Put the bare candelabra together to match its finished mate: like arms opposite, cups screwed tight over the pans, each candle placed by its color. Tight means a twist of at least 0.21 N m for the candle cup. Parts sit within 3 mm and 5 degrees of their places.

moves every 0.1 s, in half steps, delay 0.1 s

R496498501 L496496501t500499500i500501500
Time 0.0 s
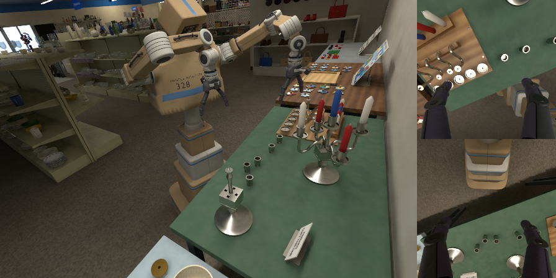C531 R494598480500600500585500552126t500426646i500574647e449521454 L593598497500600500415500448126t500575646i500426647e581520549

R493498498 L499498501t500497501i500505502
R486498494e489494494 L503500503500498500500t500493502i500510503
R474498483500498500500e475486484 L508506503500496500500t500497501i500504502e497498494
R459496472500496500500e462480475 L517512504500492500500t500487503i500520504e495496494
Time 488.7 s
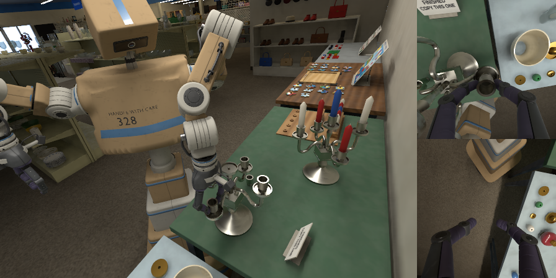C531 R360593360500600499589499454036t500473646i500526646e312513383 L488613346500600500425500434024t500520646i500479646e506512394

L503498503500596500500
L503500503499598501500
L501500501499598501500
L501498501500596500500
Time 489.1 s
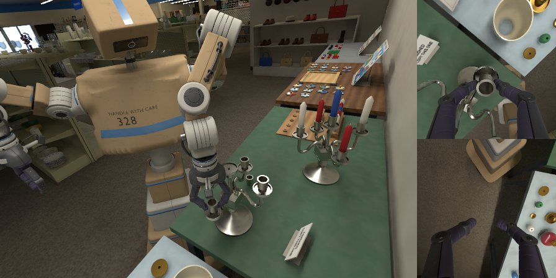C531 R360593360500600499589499454036t500473646i500526646e312513383 L488613347500600500400500498024t500520646i500479646e505511395

L501498501499596499500
L501500501500586500500
L501500501500566500500
L501498501499544501500
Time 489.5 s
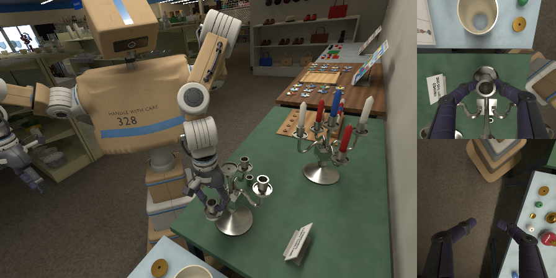C531 R360593360500600499589499454036t500473646i500526646e312514383 L488613347500600501418500558024t500520646i500479646e505511394

L501498501499520501500
hold
L501498501500500500500
hold
Lt500495498i500507498
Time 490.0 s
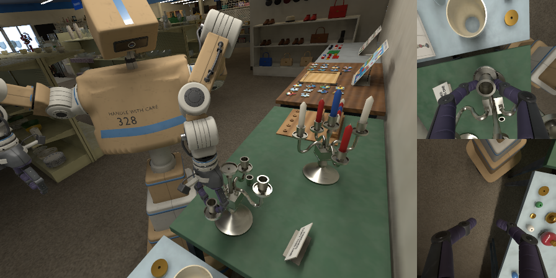C531 R360593360500600499589499454036t500473646i500526646e312514383 L488613347500600500427500569025t500520646i500479646e505511394

Lt500501500i500501500
Lt500502500i500498500
Lt500504500i500496500
Lt500507500i500493500
Lt500507499
Lt500504500i500497501
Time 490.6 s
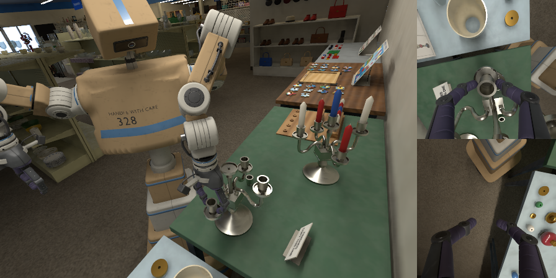C531 R360593359500600499589499454036t500473646i500526646e312514383 L488613347500600500427500568036t500526647i500474646e505511394

Lt500501500
Lt500499500
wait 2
L501496501500488500500
L501496501500476500500e515514492
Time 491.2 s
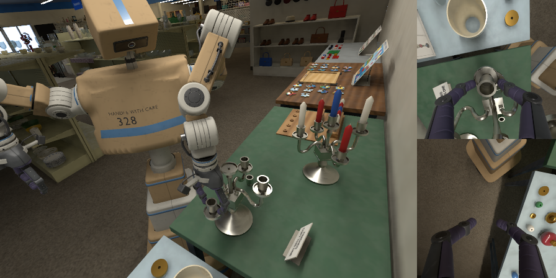C531 R360593360500600499589499454036t500473646i500526646e312514383 L488613347500600500426500568039t500528646i500472647e505511394

L501496504500462500500e526524490
L501498504500448500500e530530489
L500500503500426500500e533544483
L501498501500406500500e535550482
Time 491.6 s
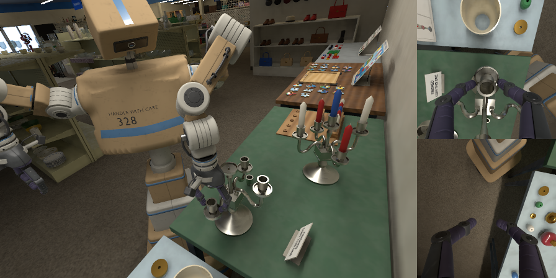C531 R360593360500600499589499454036t500473646i500526646e312514383 L488613347500600500409500541039t500528646i500472647e510515393

L503498503500396500500e522542486
L501498504500392500500
L501498504501394499500
L501498504501394499500
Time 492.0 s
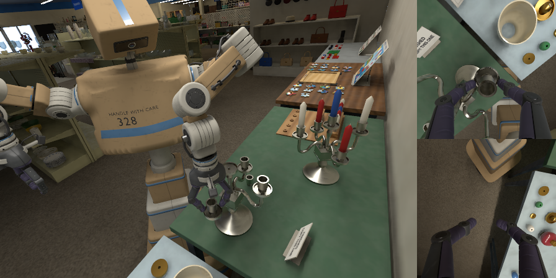C531 R360593360500600499589499454036t500473646i500526646e312514384 L488613347499600500405499469039t500528646i500472647e516523391

L501498501500392500500e500514494
L501498501500392500500e502512496
L503498503500392500500e499506496
L501498504500394500500e499506496
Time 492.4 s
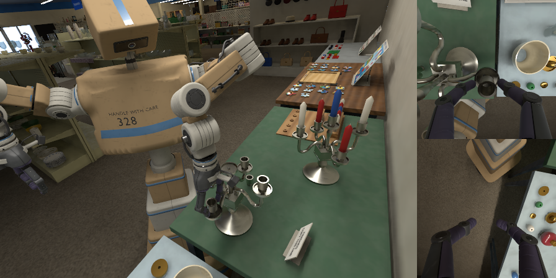C531 R360593360500600499589499454036t500473646i500526646e312514384 L488613346499600500454500411039t500528646i500472647e517526390

L501498504500394500500e496502498
L500498503500394500500e496504498
L500496503500392500500e496500498
L501496501500390500500e496502498
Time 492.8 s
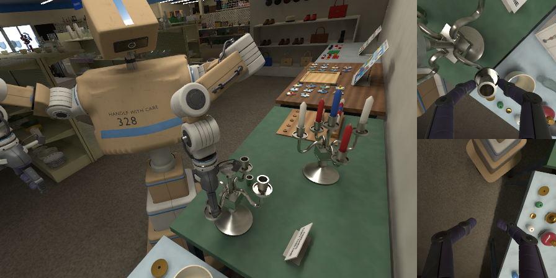C531 R360593360500600499589499454036t500473646i500526646e312514384 L488613347500600500529500404039t500528646i500472647e518526390

L501498501500394500500e496500498
L500498503501394501500e497504497
L501498504500392500500e499504499
L503500503500392500500e499502499
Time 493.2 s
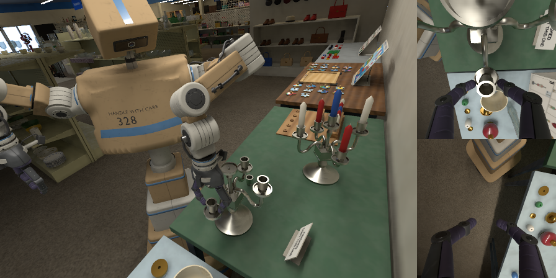C531 R360593360500600499589499454036t500473646i500526646e312513383 L488613347499600500588500452039t500528646i500472647e517526390

L503498503500394500500e497498500
L501496501500392500500e497500500
L501498504500392500500e497502500
L501496504499392501500e499502499
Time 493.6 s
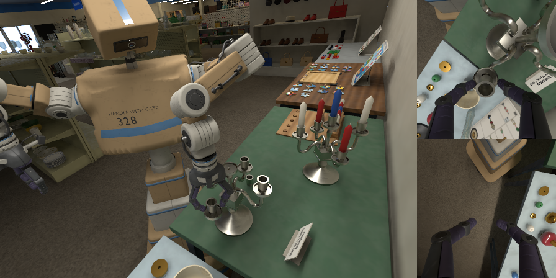C531 R360593360500600499589499454036t500473646i500526646e312514383 L488613347500600500596500527039t500528646i500472647e517526390

L501498504500392503500e499502499
L503498503501392501500e497504497
L501498501500392500500e495500497
L500498503500396500500e497504497
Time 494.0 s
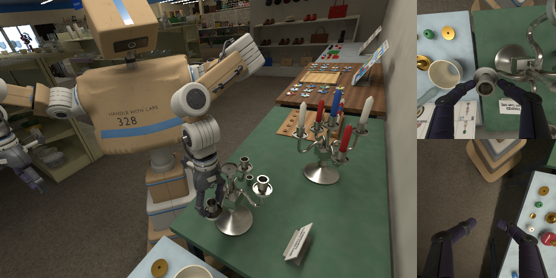C531 R360593360500600499589499454036t500473646i500526646e312514384 L488613347500600500550500586039t500528646i500472647e518526390

L501498504500416500500e500510497
L503498503500438500500e502512496
L503498503500466500500e500506497
L501498504
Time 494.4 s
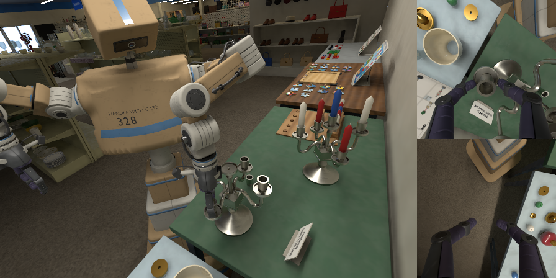C531 R360593360500600499589499454036t500473646i500526646e312514383 L488613347500600500497500600039t500528646i500472647e518527389

L500498503500498500500
Lt500495500i500506500
hold
L501498504t500495500
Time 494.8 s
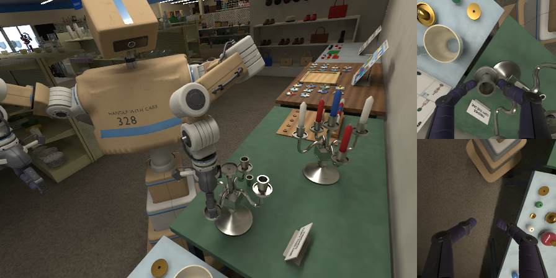C531 R360593360500600499589499454036t500473646i500526646e312513383 L488613347500600500495500600035t500526646i500475647e518527389

Lt500495500i500506500
Lt500495500i500506500
Lt500495500i500501500
Lt500497499i500505498
Lt500494498i500511496
Lt500491496i500517494
hold
Lt500490496i500516494
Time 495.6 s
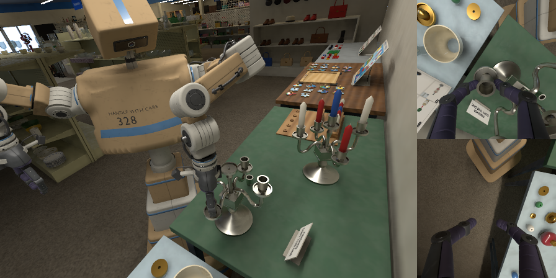C531 R360593360500600499589499454036t500473646i500526646e312513383 L488613347500600500495500600024t500520646i500480647e518527389

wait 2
L501498504499510501500
L501498504499526501500
L503498503500548500500
L503500503500572500500
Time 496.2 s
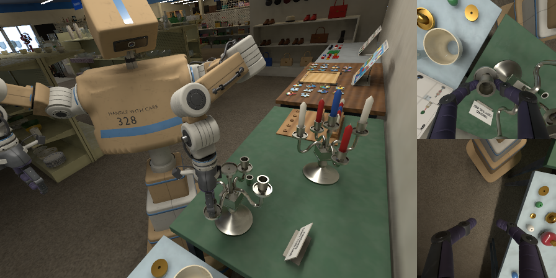C531 R360593360500600499589499454036t500473646i500526646e312513383 L488613347500600499503501600024t500520646i500480647e518527390

L503500503500586500500
L503500503500588500500
L503500503500590500500
L501500504500588500500
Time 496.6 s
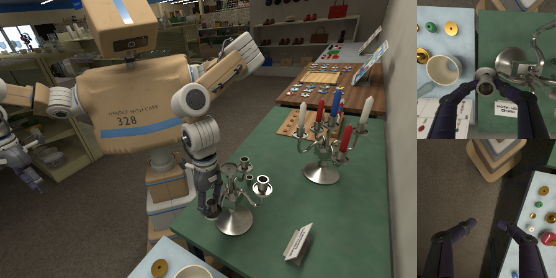C531 R360593360500600499589499454036t500473646i500526646e312513383 L488613347500600500556500583024t500520646i500480647e517525390

L501498504499588499500
L501498504499590499500
L503500503500590500500
L504500504500588500500
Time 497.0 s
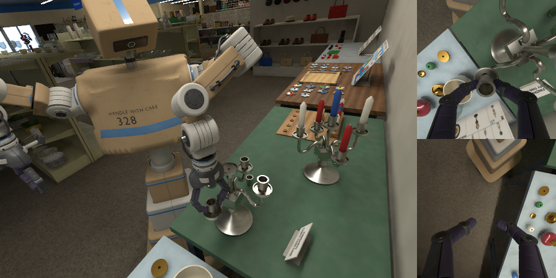C531 R360593360500600499589499454036t500473646i500526646e312513383 L488613347500600499594500533024t500520645i500480646e516522391

L504498504500588500500
L503498506500588500500
L504500504500590500500
L504500504500590500500
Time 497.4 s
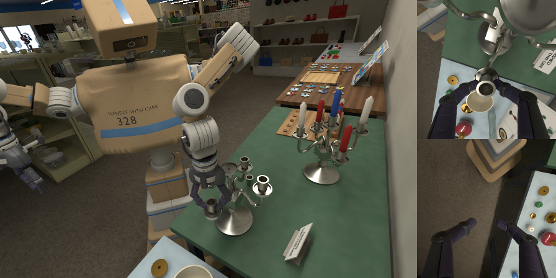C531 R360593360500600499589499454036t500473646i500526646e312513383 L488613347499600500593501464024t500520645i500480646e514519392

L504500504499590499500
L504498504499590499500
L503500506500580500500
L501500504500562500500
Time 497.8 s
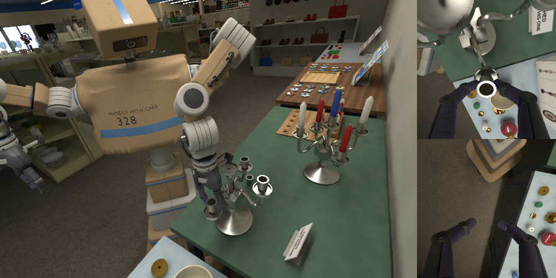C531 R360593360500600499589499454036t500473646i500526646e312513383 L488613346500600500559500419024t500520646i500480646e512517392

L503500503500540500500
L504498504500518500500
hold
hold
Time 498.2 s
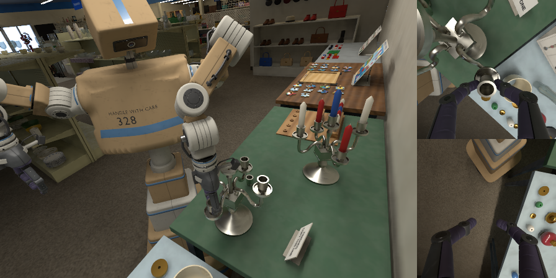C531 R360593360500600499589499454036t500473646i500526646e312513383 L488613346499600500530500405024t500521646i500480646e511516393

hold
L503500503500512500500t500483494i500524491
L503500503500526500500t500475489i500535483e502510496
L503500503500534500500t500474488i500536481e506514495
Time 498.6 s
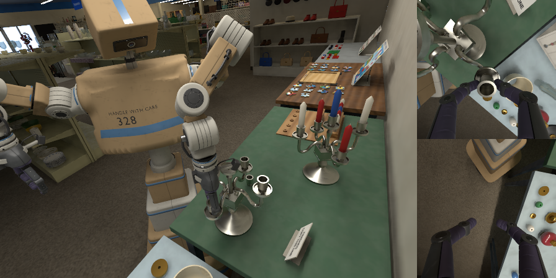C531 R360593360500600499589499454036t500473646i500526646e312513383 L488613346499600500521500402023t500521646i500481646e511516392

L501500504499534501500e507514496
L503498503499536499500i500535482e504510496
L503498503499536499500t500474488e503512495
L503498503500534500500e505512493
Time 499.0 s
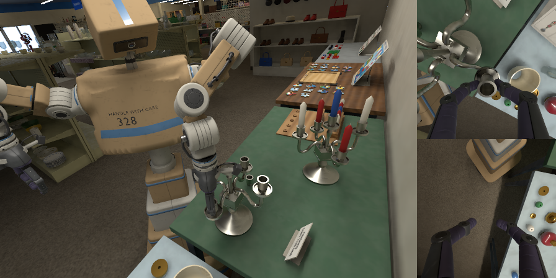C531 R360593360500600499589499454036t500473646i500526646e312514384 L488613346500600500499500400022t500520646i500482646e512518392

L501498504500534500500e506512495
L503498503500534500500e504512496
L501500504500534500500e502512496
L501498504500534500500e500508497
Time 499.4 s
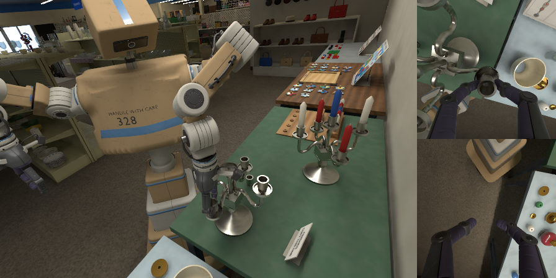C531 R360593360500600500589499454036t500473646i500526646e312513383 L488613346500600500475500403022t500520646i500482646e514520392

L501498504500536500500e500506497
L503498503499536501500e502508496
L503498503499534501500e500506497
L501498501500526500500
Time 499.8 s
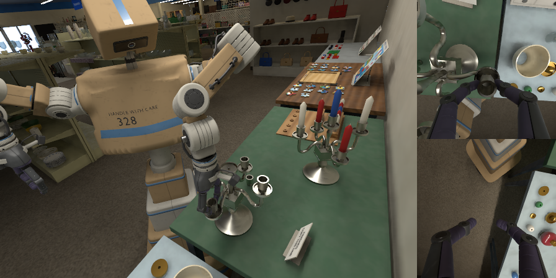C531 R360593360500600499589499454036t500473646i500526646e312514384 L488613347499600500452500413022t500520646i500482646e515521391

L501498501500522500500
L500498503500518500500
L501498504499518501500
L503498503497516500500
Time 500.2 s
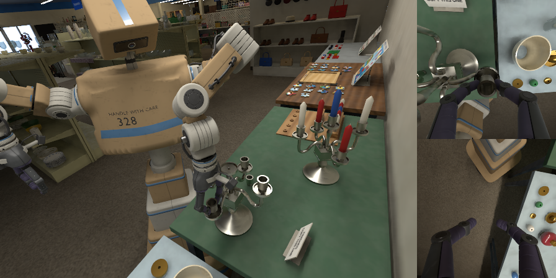C531 R360593360500600499589499454036t500473646i500526646e312514384 L488613347500600501439500421022t500520646i500481646e514520391

L503498503499516499500
L503498503500518500500
L503498503500518500500
L503498503499516501500e503508495
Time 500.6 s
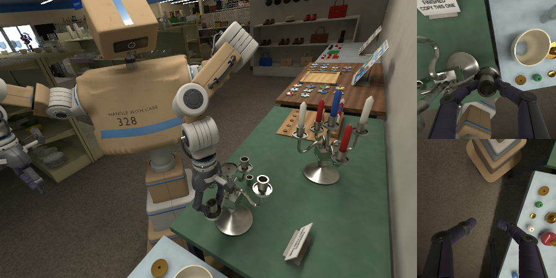C531 R359593360500600499589499454036t500473646i500526646e312514384 L488613347500600500429500429022t500520646i500482646e514520392

L503498503500518500500e503512495
L503498503500518500500
L501498501500518500500
L503498503499518501500
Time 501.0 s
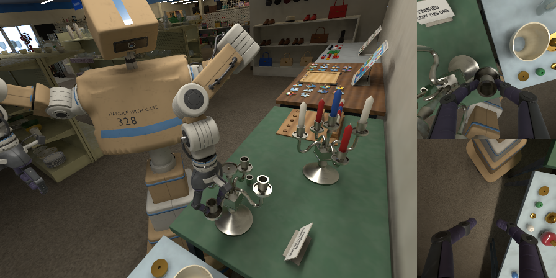C531 R360593360500600499589499454036t500473646i500526646e312514383 L488613347500600500422500438022t500520646i500482646e514521391

L503498503499518501500
L503498503500518500500
L503498503500516500500
L503498503500512500500
